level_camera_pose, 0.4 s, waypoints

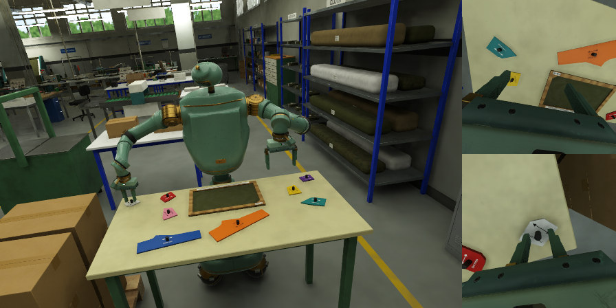R -615 740 1237, 0 100 1, -100 0 4, 36. L 175 535 1088, 0 100 0, -99 0 -14, 110. Base. Camera 768, -4 39 92, 100 9 0
R346685559500600501400500504036 L544634522500600500401500486110 B500500500

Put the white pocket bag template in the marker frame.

R347687559500600500400500505036 L544634522500600500401500487110
